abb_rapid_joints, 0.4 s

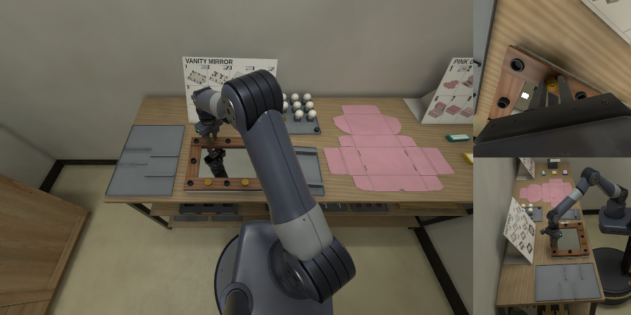R joints -41 58 62 0 60 164, 486 378 859, 0 1 -100, 84 -54 0, 25. Torso joints 504. Base. Camera 8 169 1515, 52 10 -85, 20 -98 0
MoveAbsJ [-41.4,57.8,62.3,0.4,59.7,163.9], vmax, fine, tool0;
g_MoveTo 25.1;
Set_torso [503.8];
Set_base [0.0,0.0,0.0];

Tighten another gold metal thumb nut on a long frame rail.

MoveAbsJ [-41.4,57.9,62.1,0.0,60.0,110.1], vmax, fine, tool0;
g_MoveTo 35.1;
Set_base [0.1,-0.2,0.0];
